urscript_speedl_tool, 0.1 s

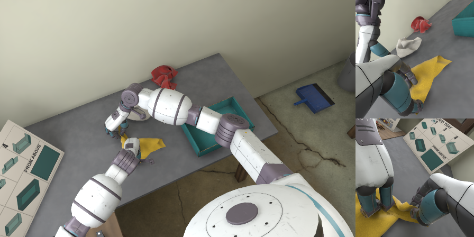R -322 1223 662, 0 100 0, -90 0 -44, 0, tips 22 52 151, 31 70 154, 5 68 153. L -236 1244 553, 0 100 3, 16 3 -99, 43, tips 21 -27 153, 30 -90 154, 6 -89 154. Base. Camera 2007, -3 85 52, 100 4 0

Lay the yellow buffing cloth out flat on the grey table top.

speedl(in_tool([0.000, 0.000, 0.000, 0.00, 0.00, 0.00]), a=5) # right
rq_move(255) # right
set_thumb([0.000, 0.000, 0.000]) # right
set_index([0.000, 0.000, 0.000]) # right
set_middle([0.000, 0.000, 0.000]) # right
speedl(in_tool([0.000, 0.000, 0.009, 0.00, 0.00, 0.00]), a=5) # left
rq_move(164) # left
set_thumb([0.000, 0.000, 0.000]) # left
set_index([0.000, 0.000, 0.000]) # left
set_middle([0.000, 0.000, 0.000]) # left
set_base([0.000, 0.000, 0.00])
